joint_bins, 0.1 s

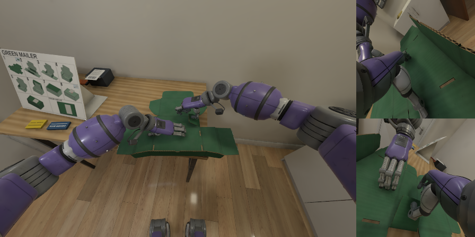R joints 89 36 -82 79 107 -44 -54, 541 -41 835, 3 17 -99, 20 97 17, 28, tips 16 17 106, 16 77 108, 7 44 75, -10 40 66. L joints 59 39 -54 106 64 -56 -48, 453 54 797, 26 -1 -97, -1 100 -2, 96, tips 15 37 105, 21 -130 107, 4 -130 108, -13 -131 104. Torso joints 430. Base. Head 0 52. Camera 161 0 1305, 62 0 -79, 0 -100 0

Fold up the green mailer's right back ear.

125 124 129 124 129 128 124 74 128 128 128 128 128 128 128 128 128 128 128 128 128 128 128 128 128 128 128 255 128 128 128 128 128 128 128 128 128 128 128 128 128 128 128 128 128 128
